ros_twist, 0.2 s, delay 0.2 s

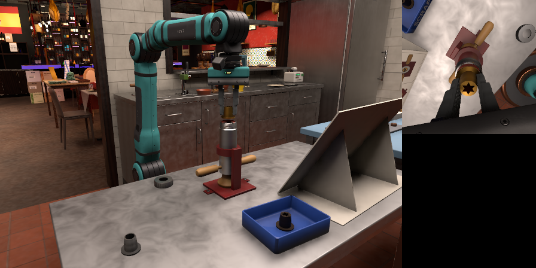R 661 -25 238, 0 0 -100, -74 -67 0, 25. Base. Camera 1229 -555 380, -77 58 -26, 61 79 -1

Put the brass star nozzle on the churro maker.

twist: {linear: {x: -0.003, y: 0.007, z: 0.000}, angular: {x: 0.00, y: 0.00, z: 0.00}}
gripper: {position: 0.000}
cmd_vel: {linear: {x: 0.000, y: 0.000}, angular: {z: 0.00}}
